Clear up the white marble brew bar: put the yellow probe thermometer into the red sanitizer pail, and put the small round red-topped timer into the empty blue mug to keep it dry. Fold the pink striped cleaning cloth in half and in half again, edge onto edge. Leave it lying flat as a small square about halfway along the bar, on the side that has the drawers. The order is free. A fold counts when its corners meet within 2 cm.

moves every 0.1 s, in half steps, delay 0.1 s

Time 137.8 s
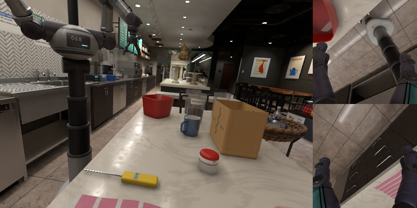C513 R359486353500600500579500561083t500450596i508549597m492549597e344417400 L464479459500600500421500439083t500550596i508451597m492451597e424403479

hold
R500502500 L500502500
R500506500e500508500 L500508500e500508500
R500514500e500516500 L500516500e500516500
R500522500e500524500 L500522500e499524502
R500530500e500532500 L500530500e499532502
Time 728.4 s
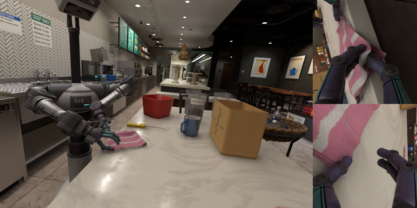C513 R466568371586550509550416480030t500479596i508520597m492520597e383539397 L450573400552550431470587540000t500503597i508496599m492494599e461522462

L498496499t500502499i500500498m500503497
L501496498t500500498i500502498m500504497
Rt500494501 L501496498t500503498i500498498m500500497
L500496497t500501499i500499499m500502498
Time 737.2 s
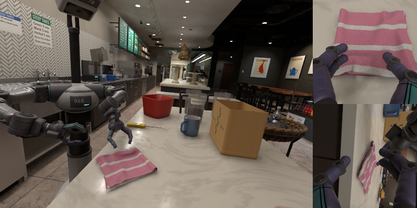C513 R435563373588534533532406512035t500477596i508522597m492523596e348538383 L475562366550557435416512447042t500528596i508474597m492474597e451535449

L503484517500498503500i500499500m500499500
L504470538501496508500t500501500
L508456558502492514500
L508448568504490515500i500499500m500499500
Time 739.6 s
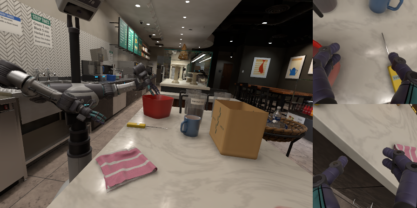C513 R445559406587549502533444424043t500473596i508527596m492527596e361510394 L501531457562575475462500407059t500535596i508465597m492465597e472524517

R525496543526524509500
R528498543526524509500t500499500i500501500m500501500
R533500546527524510500
R535500550527524510500t500499500i500501500m500501500
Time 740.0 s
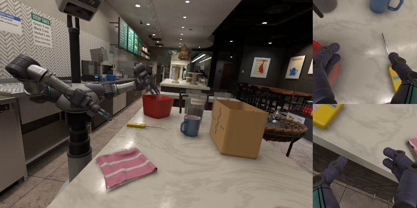C513 R451558415583555497521462410044t500472596i508527596m492527596e371505403 L501530457562575475462500407059t500535596i508465597m492465597e472524517

R537498552527524510500
R538498553527524510500t500499500i500501500m500501500
R538498553526524509500
R537500552526522509500t500499500i500501500m500501500
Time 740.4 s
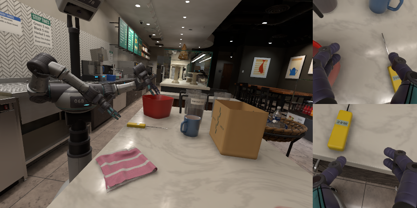C513 R458558426578563494506483402046t500471596i508528596m492528596e381502416 L501530457562575475462500407059t500535596i508465597m492465597e472524517

R534504545526522509500e535512533
R528508536522520507500e530526510
R521518523514512505500e526528502
R515524511e520526497
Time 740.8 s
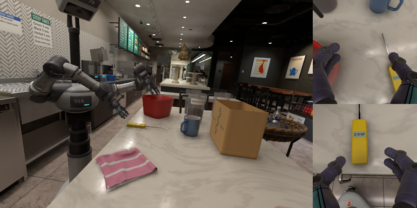C513 R465560435573568494492499400047t500470596i508529596m492529596e388506421 L501531457562575475462500407059t500535596i508465597m492465597e472524517

R509524504e514524491
R507520500e510522490
hold
hold
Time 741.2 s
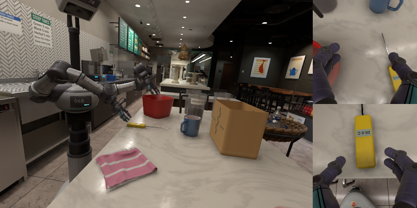C513 R467565436572569494491500400047t500470596i508529596m492529596e390510419 L501531457562575475462500407059t500535596i508465597m492465597e472524517

hold
R500510500
R503520500t500501500i500499500m500499500e507518490
R503524500e508524486
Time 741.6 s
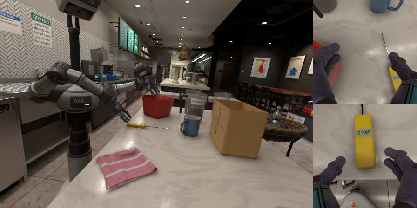C513 R467566436572569494492500400047t500470596i508529596m492529596e391512419 L501530457562575475462500407059t500535596i508465597m492465597e472524517

R503522500t500502500e507524488
R503522500t500501500
R503520500
R502514501
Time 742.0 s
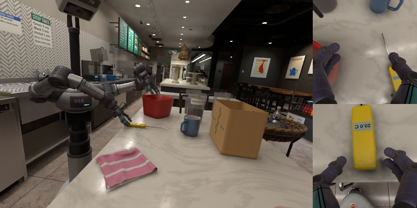C513 R468571436572569494492500400045t500472596i508528596m492528596e393516417 L501530457562575475462500407059t500535596i508465597m492465597e472524517

hold
hold
Rt500502500i500498500m500498500
Rt500505500i500495500m500494500
Ri500495500
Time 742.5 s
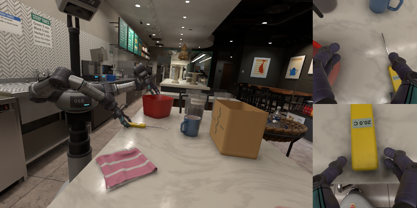C513 R468572436572569493492499400043t500473596i508526596m492528596e393516417 L501530457562575475462500407059t500535596i508465597m492465597e472524517

Rt500505500i500495500
Rt500505500i500495500
Rt500505500i500495500
Rt500505500i500495500m500499500
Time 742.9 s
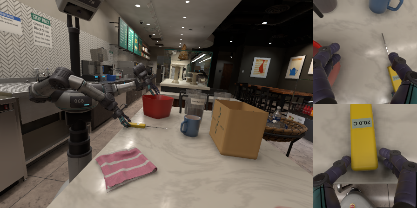C513 R468572436572569493491499400034t500479596i508521597m492528596e393516417 L501530457562575475462500407059t500535596i508465597m492465597e472524517

Rt500501500i500495500
Rt500513496i500490498m500488499
Rt500525488i500480493m500477495
Rt500533479i500473487m500469490
Rt500529481i500469485m500476492
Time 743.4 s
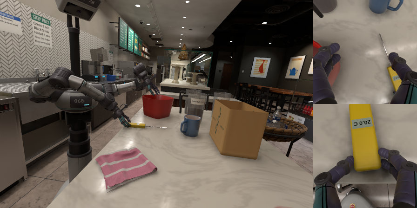C513 R468572436572569493491499400027t500483595i508521597m492522596e393516417 L501530457562575475462500407059t500535596i508465597m492465597e472524517

Rt500530481i500467484m500475492
hold
Ri500467483
R500500500
R500492500
R500482500
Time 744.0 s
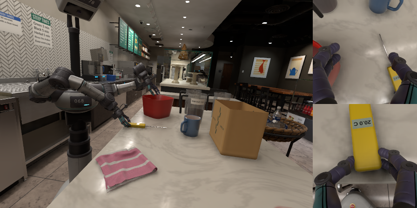C513 R468572436572569494492500400026t500484594i508521597m492522596e393516417 L501530457562575475462500407059t500535596i508465597m492465597e472524517

R500474500t500524487i500471487m500481494
R499472502t500522490i500474489m500484496
R499474502503500500500t500523489i500473488m500482495
R498480499506502499500t500526485i500470486m500479493
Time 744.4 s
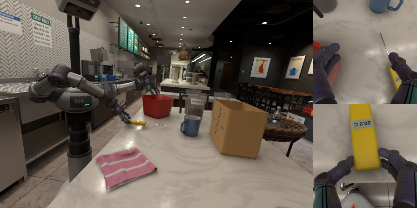C513 R468567436572569494492500400026t500484595i508521597m492522596e392514417 L501530457562575475462500407059t500535596i508465597m492465597e472524517

R498482499517504497500t500529482i500469484m500477492
R498484499530508497500t500530480i500468483m500476491
R498484499535510496500
R498484499536510494500
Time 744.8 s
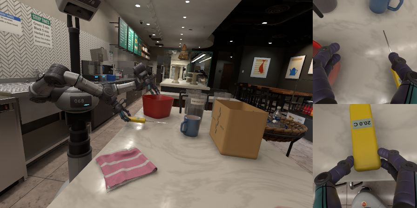C513 R468563436573568503487519403026t500484595i508520597m492521596e389513413 L501530457562575475462500407059t500535596i508465597m492465597e472524517

R497484500538510496500
R497484500537510497500
R497486498537510497500
R496486499535510496500
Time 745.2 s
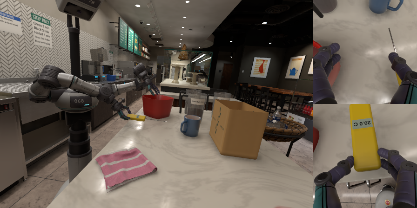C513 R467560436575564516480545413026t500484595i508520597m492521596e386516408 L501530457562575475462500407059t500535596i508465597m492465597e472524517

R496486499535512496500
R497486500535510496500
R497488500538510496500
R497490500538510496500
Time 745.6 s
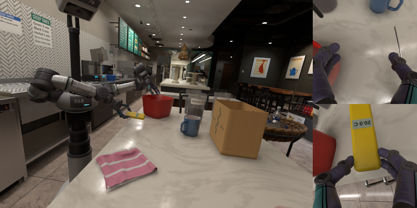C513 R467557436579556526475567430026t500484595i508520597m492521596e384518403 L501530457562575475462500407059t500535596i508465597m492465597e472524517

R497490500535510496500
R497490500535510496500
R496490499535510496500t500530481
R497490500537510497500
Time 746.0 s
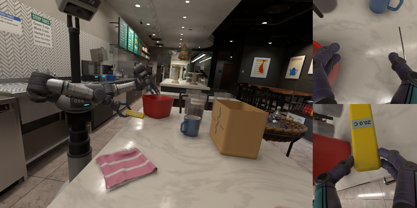C513 R466555436582547533473583452026t500484595i508520597m492521596e382523399 L501530457562575475462500407059t500535596i508465597m492465597e472524517

R497492500537510497500
R497492500536512494500
R497492500536512494500
R497490498535510496500
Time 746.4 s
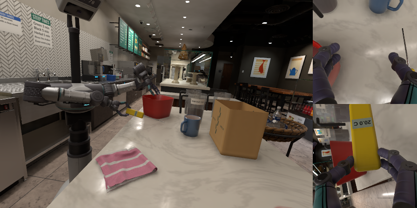C513 R466553436586535538472593478026t500484595i508520597m492521596e380533395 L501530457562575475462500407059t500535596i508465597m492465597e472524517

R497490500535510496500
R497492500535510496500
R497494500531508495500
R497494500524506498500
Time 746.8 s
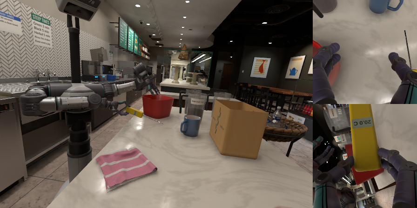C513 R465551436589524539473596501026t500484595i508520597m492521596e379541393 L501530457562575475462500407059t500535596i508465597m492465597e472524517

R499496502513504499500
R500498500
hold
hold
R498500493500508500500t500530482
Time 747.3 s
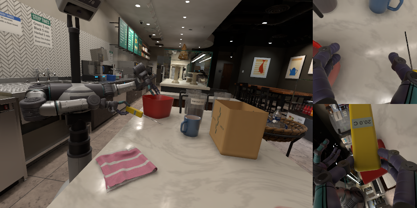C513 R465551436590521539473596510026t500484595i508520597m492521596e378546393 L501530457562575475462500407059t500535596i508465597m492465597e472524517

R497500483502518501500
R496502475502528501500
R495502469502532501500
R496500468502536501500
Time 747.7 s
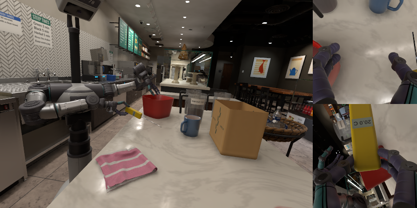C513 R465551432594521525474596515026t500484595i508520597m492521596e377554394 L501530457562575475462500407059t500535596i508465597m492465597e472524517

R498500466502536501500
R496500465502536501500
R495500466504536501500
R496500468504536501500
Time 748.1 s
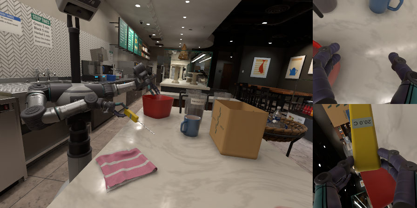C513 R464551424597522500478595522026t500484595i508520597m492521596e378558396 L501530457562575475462500407059t500535596i508465597m492465597e472524517

R496502468502536501500
R496502468502536501500
R496500468502534501500
R498500472502530501500
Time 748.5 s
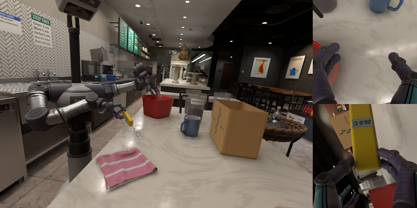C513 R464552417594523475484594530026t500484595i508520597m492521596e380560398 L501530457562575475462500407059t500535596i508465597m492465597e472524517

R498500479502524501500
R498500489
hold
hold
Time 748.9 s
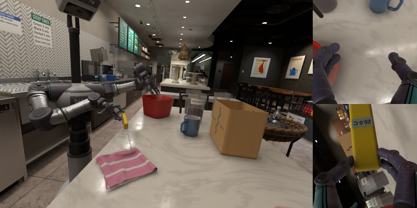C513 R464552413589524463488594532026t500484595i508520597m492521596e382560400 L501530457562575475462500407059t500535596i508465597m492465597e472524517

hold
R498506496
R497514490e493514500
R496522485
R495526484
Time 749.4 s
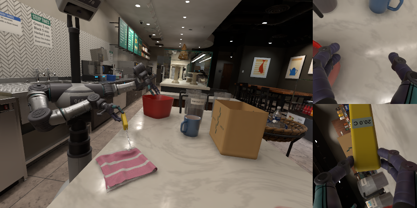C513 R463554411590525463488594532026t500484595i508520597m492521596e380562399 L501531457562575475462500407059t500535596i508465597m492465597e472524517

R495524486
R496520492t500529483i500468482
R498518493
R500516497
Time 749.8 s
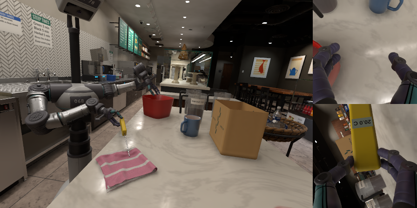C513 R462559409590524463488594532026t500484595i508520596m492521596e377564398 L501530457562575475462500407059t500535596i508465597m492465597e472524517

R498514499
R500510497
R500506490
R499502482502502501500
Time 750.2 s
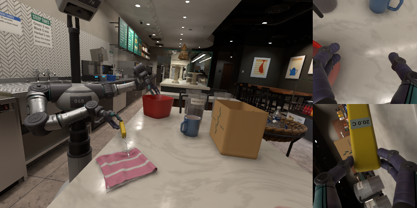C513 R462562408590524463488594532026t500483595i508520596m492521596e377566398 L501530457562575475462500407059t500535596i508465597m492465597e472524517

R497500470
R496500465
R496500462500502500500
R496500462
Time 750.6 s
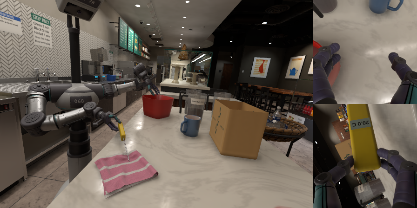C513 R462562402589524462488594532026t500483595i508520596m492521596e374565396 L501530457562575475462500407059t500535596i508465597m492465597e472524517

R496500462
R496500462
R496498468
R496498475502502501500
